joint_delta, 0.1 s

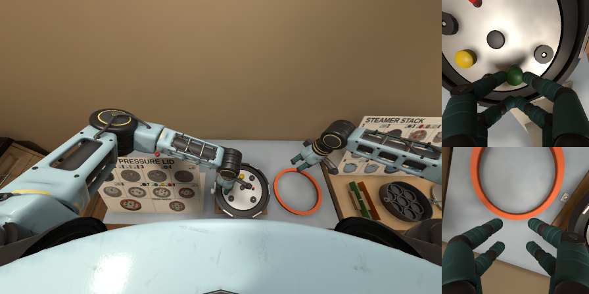R joints 67 81 -96 118 72 -67 -73, 363 -341 156, 0 0 -100, -41 91 0, 32, tips 18 -24 131, 19 24 131, -19 23 131, -19 -23 131. L joints 71 10 -112 104 64 -72 70, 294 -28 107, 0 0 -100, -85 52 0, 17, tips 18 16 130, 19 -18 131, -19 -6 127, -19 5 127. Torso joints 908. Base. Head 0 60. Camera 120 -2 731, 49 0 -87, 0 -100 0

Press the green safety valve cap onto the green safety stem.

R500500500500500500500499t500500500i500501500m500499500r500501500 L493498495491494506498485t500483493i500526488m500514493r500487492 B500500500
